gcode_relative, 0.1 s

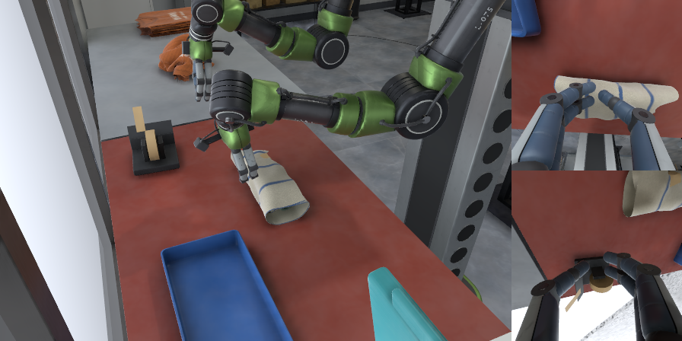R 535 -255 168, 15 20 -97, -1 98 20, 21, tips 0 -19 146, 12 18 147, -12 18 147. L 520 39 99, -18 -1 -98, -1 -100 1, 4, tips 0 11 145, 12 -10 146, -12 -10 146. Base. Camera 752 764 635, -27 -77 -57, -93 36 -4

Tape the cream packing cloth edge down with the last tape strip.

T1 G91 G1 X22.8 Y-12.4 Z-0.6 A1.3 B1.3 C6.1 S20.8
T2 G91 G1 X0.0 Y0.0 Z0.0 A0.0 B0.0 C0.0 S5.9
